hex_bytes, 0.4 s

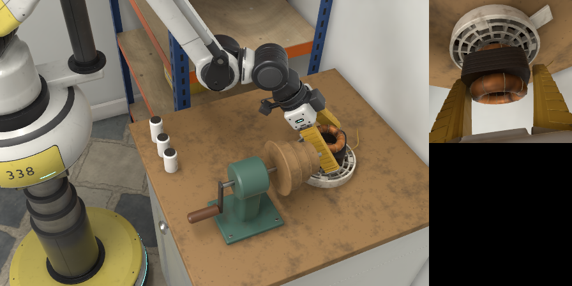R 270 776 713, 61 78 -12, 20 0 98, 102. Camera 829, 0 73 69, 100 0 0

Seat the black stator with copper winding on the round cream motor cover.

7E08007D8800800800151
